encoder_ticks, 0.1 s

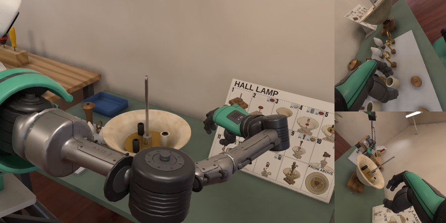R joints 83 83 -82 85 160 -70 -109, 490 -340 993, 34 47 -81, 0 87 50, 28, tips 15 25 124, 24 68 125, 6 69 125, -10 40 66, -21 39 60. L joints 101 93 -129 110 118 -33 -66, 367 347 760, 0 0 -100, -54 84 0, 43, tips 15 -18 125, 24 -76 126, 6 -76 125, -10 -40 66, -21 -39 60. Torso joints 238. Base. Camera -200 -813 1504, 64 61 -47, 69 -72 1
2991,2994,1111,3019,3865,1257,813,28,15,25,124,24,68,125,6,69,125,-10,40,66,-21,39,60,3199,3101,583,3295,3385,1675,1292,43,15,-18,125,24,-76,126,6,-76,125,-10,-40,66,-21,-39,60,238,0,0,2048

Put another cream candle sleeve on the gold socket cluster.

2991,2994,1111,3019,3865,1257,813,28,15,25,124,24,67,125,6,69,125,-10,40,66,-21,39,60,3199,3102,583,3295,3385,1675,1292,34,15,-24,125,24,-70,126,6,-71,125,-10,-40,66,-21,-39,60,238,0,0,2048
